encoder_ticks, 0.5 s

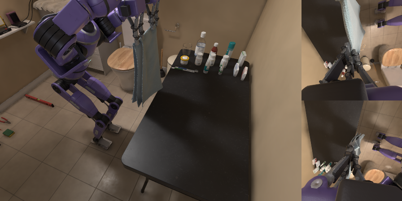R joints 162 70 -78 103 -57 107 -17, 484 -84 475, 16 0 -99, -99 0 -16, 0. L joints 153 67 -66 100 120 -114 -15, 490 84 476, 13 1 -99, -99 0 -13, 2. Torso joints 304. Camera 811 -735 833, -26 64 -72, 93 38 0
3893,2847,1160,3218,1398,3269,1851,0,3791,2815,1295,3191,3413,753,1879,2,304

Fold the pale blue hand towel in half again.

3891,2845,1159,3214,1399,3272,1847,0,3790,2816,1296,3191,3412,753,1879,0,304
